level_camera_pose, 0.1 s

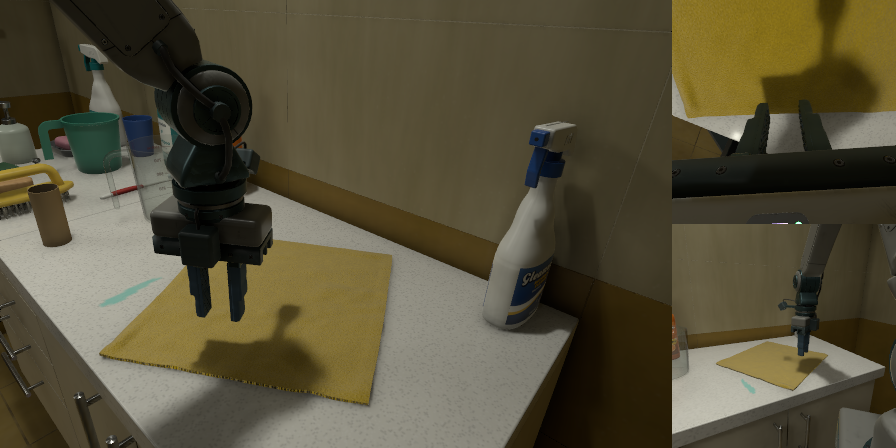R -118 300 390, -1 100 -1, 99 1 -14, 28. Camera 372, 2 44 90, 100 -4 0
R471575348499600499599501486028

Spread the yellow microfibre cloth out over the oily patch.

R485576346499600499599501485028
